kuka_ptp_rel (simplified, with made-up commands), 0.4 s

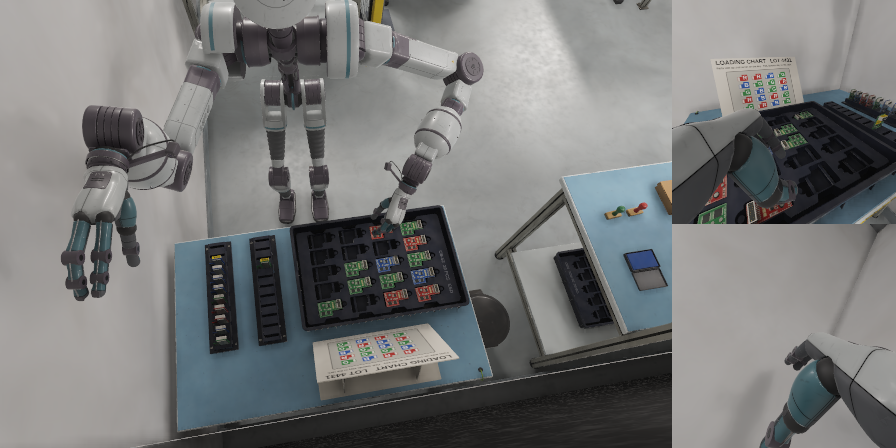R joints 106 13 -13 77 13 -71 10, 930 -234 903, 81 0 -59, 59 -1 81, 119, tips 21 -14 152, 30 130 154, 6 130 154. L joints -1 66 1 127 61 -36 41, 529 300 122, 6 -53 -85, -100 2 -9, 25, tips 21 -26 153, 22 -90 155, 9 -54 91. Torso joints 510. Base. Camera 1155 101 1582, -40 3 -92, 5 100 2

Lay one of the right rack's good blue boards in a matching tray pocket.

L: PTP_REL {A1 16.73, A2 -7.58, A3 -15.56, A4 3.93, A5 -14.09, A6 -9.24, A7 -4.39}
L: SET_middle({middle_x 0.0, middle_y -1.0, middle_z 0.3})
